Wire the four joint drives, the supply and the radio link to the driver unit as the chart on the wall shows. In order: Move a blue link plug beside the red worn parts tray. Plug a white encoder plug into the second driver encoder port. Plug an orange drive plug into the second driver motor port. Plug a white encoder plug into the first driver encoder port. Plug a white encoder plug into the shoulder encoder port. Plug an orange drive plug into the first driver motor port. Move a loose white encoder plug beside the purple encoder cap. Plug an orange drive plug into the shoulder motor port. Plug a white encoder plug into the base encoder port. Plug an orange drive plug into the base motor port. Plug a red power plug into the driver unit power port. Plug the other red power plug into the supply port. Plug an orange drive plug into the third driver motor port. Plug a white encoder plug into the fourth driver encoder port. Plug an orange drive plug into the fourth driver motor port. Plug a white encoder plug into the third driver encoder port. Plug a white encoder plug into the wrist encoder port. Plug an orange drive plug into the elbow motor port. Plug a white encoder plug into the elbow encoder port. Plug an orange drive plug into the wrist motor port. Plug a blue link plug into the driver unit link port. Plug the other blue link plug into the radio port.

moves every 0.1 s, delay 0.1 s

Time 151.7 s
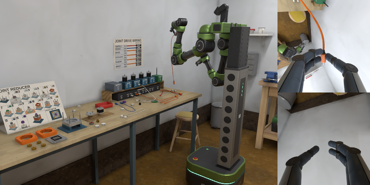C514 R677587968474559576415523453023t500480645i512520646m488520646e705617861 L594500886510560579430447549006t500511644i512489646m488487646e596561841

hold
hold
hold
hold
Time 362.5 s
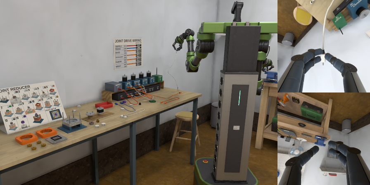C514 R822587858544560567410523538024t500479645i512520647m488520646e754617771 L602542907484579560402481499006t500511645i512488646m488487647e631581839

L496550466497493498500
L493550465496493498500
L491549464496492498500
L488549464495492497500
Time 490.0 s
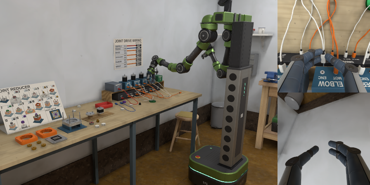C514 R695567974479559578412523458025t500479645i512520646m488520646e717598866 L534622869499600500428499430006t500511643i512489645m488487646e605577818

hold
L497499502499502499500
L493499506499503498500
L489499510498504497500
L489500510498504497500
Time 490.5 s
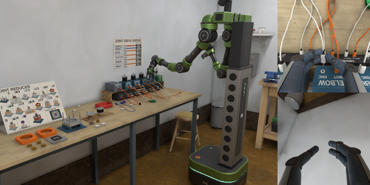C514 R695567974479559578412523458025t500479645i512520646m488520646e717598866 L533622870500600499427499431006t500511643i512489645m488487646e604576819

L491499508
L494499505
L496499503501501501500
L497499502
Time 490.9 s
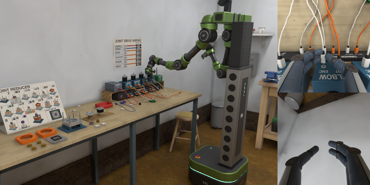C514 R695567974479559578412523458025t500479645i512520646m488520646e717598866 L529622874503600497425500434006t500511643i512489645m488487646e600570823

L498499501
L499499501501500501500
hold
hold
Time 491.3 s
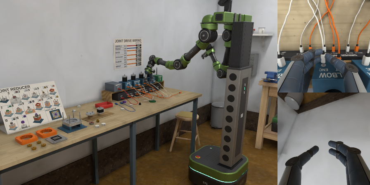C514 R695567974479559578412523458025t500479645i512520646m488520646e717598866 L528622874502600498424500435006t500511643i512489645m488487646e599570824

L499499500
hold
L498499501502500502500t500489496i500509497m500511496
L497499502504500503500
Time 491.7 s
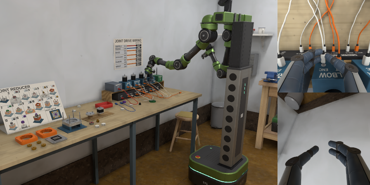C514 R695567974479559578412523458025t500479645i512520646m488520646e717598866 L528622874502600498424500435006t500511643i512489645m488487646e599570823

L496498503505500504500t500489495
L496498503505500505500t500488495i500510496
L496497504505500505500
L495497505504500504500
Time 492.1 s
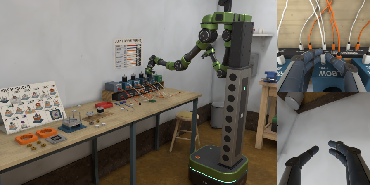C514 R695567974479559578412523458025t500479645i512520646m488520646e717598866 L527622875497600503424500435006t500510643i512489646m488487646e601572822

L494497506
L493497507
L493497506
hold
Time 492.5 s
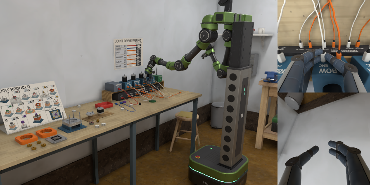C514 R695567974479559578412523458025t500479645i512520646m488520646e717598866 L526622876495600505424500435006t500510643i512489646m488487647e601572822

hold
L497499503
L498499501
L500499500
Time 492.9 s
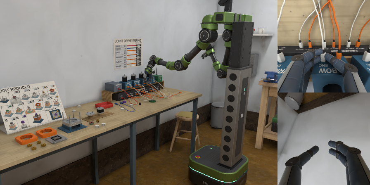C514 R695567974479559578412523458025t500479645i512520646m488520646e717598866 L526622876495600505424500435005t500510643i512489646m488487647e601572822

L502500498
L503501498
hold
hold
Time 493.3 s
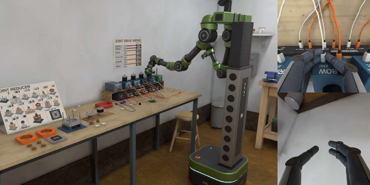C514 R695567974479559578412523458025t500479645i512520646m488520646e717598866 L526622876495600506424500435005t500510643i512489646m488487647e601573821

hold
Lt500490496i500508497m500511496
Lt500498499i500501499m500504498
Lt500507501i500494500m500496499
R501499499 Lt500510502i500491501m500493500
L501500498t500510502i500491501m500493500
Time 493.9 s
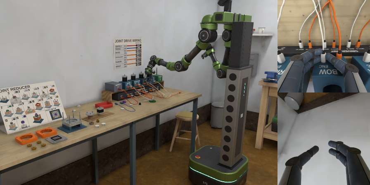C514 R695567974479559578412523458025t500479645i512520646m488520646e717598866 L527623876495600506424500435011t500514644i512487645m488485646e602574821

Li500495501
Lt500502500m500498500
hold
L503494497
L507485493
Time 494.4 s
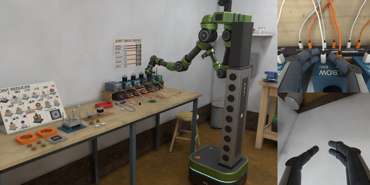C514 R695567974479559578412523458025t500479645i512520646m488520646e717598866 L527623876495600506424500435024t500521645i512480646m488480646e602574821

L514477487500504500500
L520474481500510500500
L527476477500516500500
L532479477499520500500
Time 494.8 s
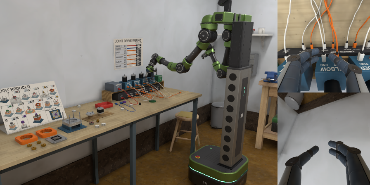C514 R695567974479559578412523458025t500479645i512520646m488520646e717598866 L531616872495600507421500438024t500521645i512480646m488480646e605578817

L537484481499521500500
L540489489499521499500
L543494496499521499500
L544498503499521499500
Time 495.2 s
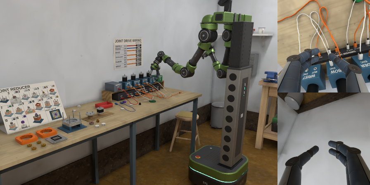C514 R695567974479559578412523458025t500479645i512520646m488520646e717598866 L542610866496600507410499457024t500521645i512480646m488480646e615587808

L544502507500521500500
L544504511500521500500
L543507512500521500500
L543509513499521500500
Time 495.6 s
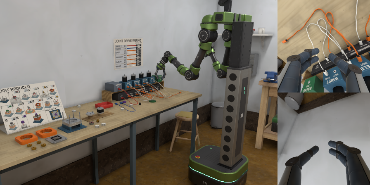C514 R695567974479559578412523458025t500479645i512520646m488520646e717598866 L559610868498600507401499486024t500521645i512480646m488480646e624592803

L542511512499521499500
L541513512500521499500
L540515512500521499500
L540517511500521500500
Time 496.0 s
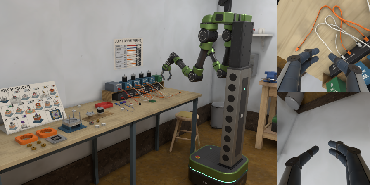C514 R695567974479559578412523458025t500479645i512520646m488520646e717598866 L575614873500600506401499512024t500521645i512480646m488480646e631594799

L539519511500521500500
L538520511500521500500
L538522511500521499500
L538523511500521499500
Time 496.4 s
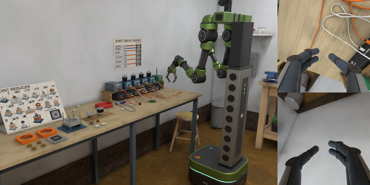C514 R695567974479559578412523458025t500479645i512520646m488520646e717598866 L587620876501600505406499535024t500521645i512480646m488480646e637596793

L537523511500521499500
L536523510500521500500
L533521510500518500500
L529518508501512500500
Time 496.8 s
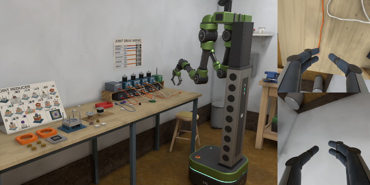C514 R695567974479559578412523458025t500479645i512520646m488520646e717598866 L603629881503600504421500561024t500521645i512480646m488480646e640597789

L522513506501506499500
L512507502
hold
hold
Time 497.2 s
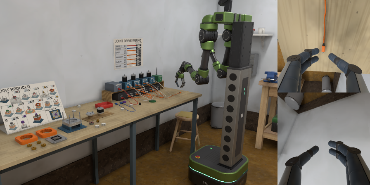C514 R695567974479559578412523458025t500479645i512520646m488520646e717598866 L611635884504600504428500570024t500521645i512480646m488480646e642598788

hold
hold
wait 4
L500507498
L501515498
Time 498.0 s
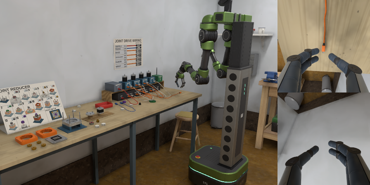C514 R695567974479559578412523458025t500479645i512520646m488520646e717598866 L611635884504600504428500570024t500521645i512480646m488480646e642598787

L501525498
L501530499
L501529499
L501524499
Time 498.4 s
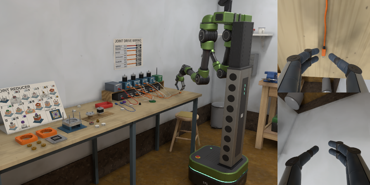C514 R695567974479559578412523458025t500479645i512520646m488520646e717598866 L611644884504600504428500570024t500521645i512480646m488480646e642598786

L500517499
L500511499
L500507499
L500504499
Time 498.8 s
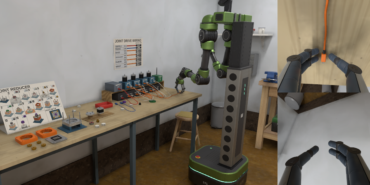C514 R695567974479559578412523458025t500479645i512520646m488520646e717598866 L612650884504600504428500570024t500521645i512480646m488480646e643598785

hold
hold
hold
Lt500496500i500504500m500504500
hold
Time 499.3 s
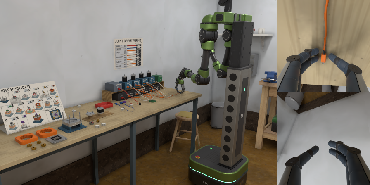C514 R695567974479559578412523458025t500479645i512520646m488520646e717598866 L612650884504600504428500570024t500521645i512480646m488480646e642598786

Lt500496500m500504500
Lt500496500i500504500m500504500
Lt500496500m500504500
Lt500496500i500504500m500504500
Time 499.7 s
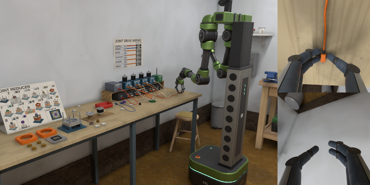C514 R695567974479559578412523458025t500479645i512520646m488520646e717598866 L611650884504600504428500570016t500517645i512483646m488484646e642598786

Lt500496500m500504500
Lt500496500i500504500m500504500
Lt500500501i500504501m500499500
Lt500501500m500499500
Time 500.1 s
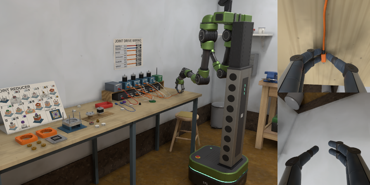C514 R695567974479559578412523458025t500479645i512520646m488520646e717598866 L611650884504600504428500570010t500514646i512486646m488487647e643598786

L501502498499500500500t500501500i500504501
L501503498i500505500
Li500505500
Lt500499500i500501500m500501500
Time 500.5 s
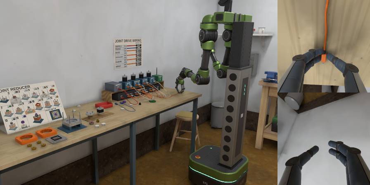C514 R696567974479559578412523458025t500479645i512520646m488520646e717598866 L612650884503600503428500570010t500516646i512490647m488486647e643598786

Lt500495498i500502499m500503499
Lt500492497i500504498m500506498
Lt500491497i500506498m500506498
Lm500506498
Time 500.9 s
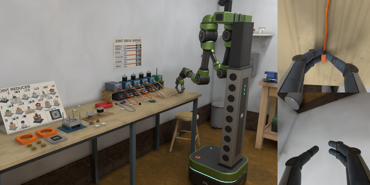C514 R695567974479559578412523458025t500479645i512520646m488520646e717598866 L612651884503600503428500570008t500514645i512490646m488487646e642598786

Li500506498
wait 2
L500492498t500489496i500509497m500509497
L500480498500499500500t500487494i500511496m500511496
L499463499501497500500t500487494
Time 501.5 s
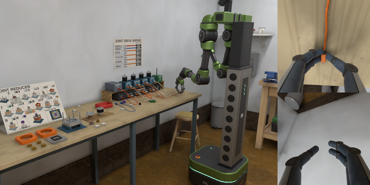C514 R695567974479559578412523458025t500479645i512520646m488520646e717598866 L612650884504600503428500570007t500513645i512491646m488487646e642598786

L498451499501493500500t500487494i500512495
L495445498502487500500m500512495
L491446497503482499500
L487450496504479499500
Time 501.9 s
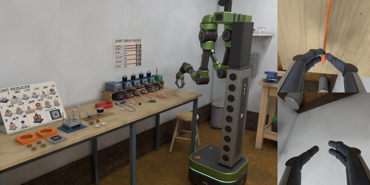C514 R695567974479559578412523458025t500479645i512520646m488520646e717598866 L611635884503600505423499564006t500512644i512491646m488487647e642598787

L483454496504479499500
L479459495503479499500
L476463495503479499500
L473469494503478499500
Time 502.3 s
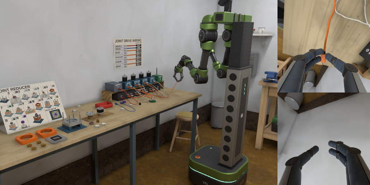C514 R695567974479559578412523458025t500479645i512520646m488520646e717598866 L605618883502599511409498541006t500512644i512491646m488487647e640597793

L472473494503478499500
L469477493502478499500
L468481493502479499500
L466486493501479498500
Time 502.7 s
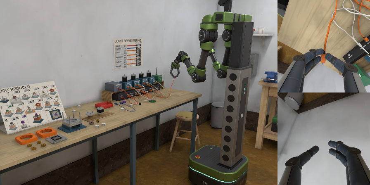C514 R695567974479559578412523458025t500479645i512520646m488520646e717598866 L595607881501599515401498515006t500512644i512491646m488487647e637595799

L465491492501478498500
L464497492500478498500
L464501492499478498500
L464505492498479498500
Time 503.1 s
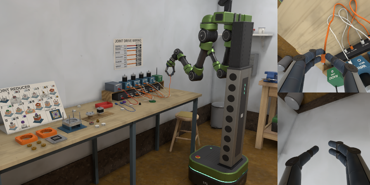C514 R695567974479559578412523458025t500479645i512520646m488520646e717598866 L582604879499599517401501487006t500512644i512491646m488487647e631593804

L463507493498479498500
L462511494498478498500
L463514497497478498500
L463517500496479498500
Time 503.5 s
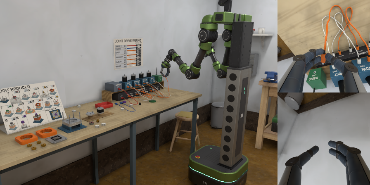C514 R695567974479559578412523458025t500479645i512520646m488520646e717598866 L570606877498599514407503464006t500512644i512491646m488487647e625589809

L464520505494480498500
L467523510492480498500
L470525513491482498500
L475524515494489498500
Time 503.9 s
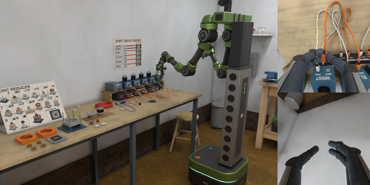C514 R695567974479559578412523458025t500479645i512520646m488520646e717598866 L555614879498600506422502438006t500512644i512491646m488487647e616583817

L480521513497495499500
L488514508
hold
hold
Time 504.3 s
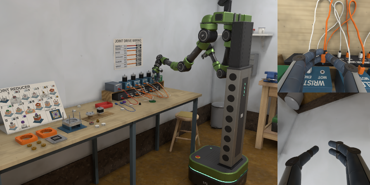C514 R695567974479559577412523458025t500479645i512520646m488520646e717598866 L547622884500600500428500430006t500512644i512491646m488487647e609575825

L501499499
hold
hold
hold
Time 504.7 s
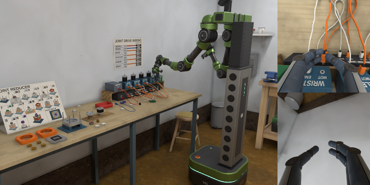C514 R695567974479559578412523458025t500479645i512520646m488520646e717598866 L547622884500600500428500430006t500512644i512491646m488487647e609574826

L498499501
L496499504
L493499507
L491499509500499500500
L491498509
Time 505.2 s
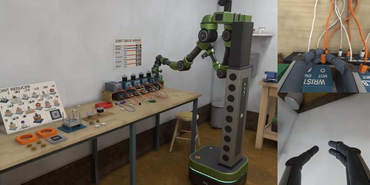C514 R695567974479559578412523458025t500479645i512520646m488520646e717598866 L545623885500600500428500430006t500512644i512491646m488487647e608573827

L492498507
L494499505
L495499504
L496499503501500501500
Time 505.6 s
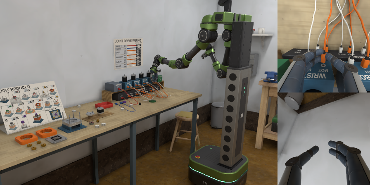C514 R695567974479559578412523458025t500479645i512520646m488520646e717598866 L542622889500600500429500430006t500512644i512491646m488487647e605568830

L497499502502500502500
hold
L498498501
hold
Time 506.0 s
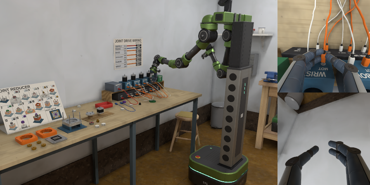C514 R695567974479559578412523458025t500479645i512520646m488520646e717598866 L541623889499600501429500430006t500512644i512491646m488488647e605568831

hold
L497498502503500502500t500487494
L496497503505500504500t500486494i500512495
L495497504505500505500
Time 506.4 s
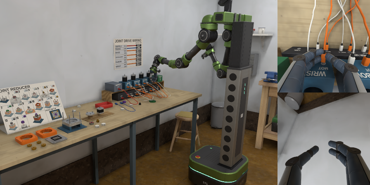C514 R695567974479559578412523458025t500479645i512520646m488520646e717598866 L541623890498600502429500430006t500512644i512491646m488488647e605568831

L494497505504500504500
L493497506
L492496507502500502500
hold
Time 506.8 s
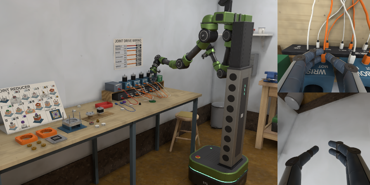C514 R696567974479559578412523458025t500479645i512520646m488520646e717598866 L540623891495600506429500430006t500512644i512491646m488487647e606569830

L495496505
L495497504
L495499504
L497499502
L499499500
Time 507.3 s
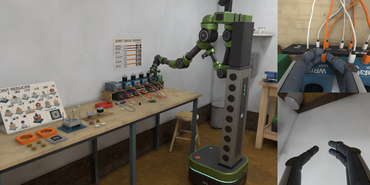C514 R696567974479559578412523458025t500479645i512520646m488520646e717598866 L540622891495600505429500430006t500512644i512491646m488487647e605568830

L500500499
L501500498
L501500499
L501500499
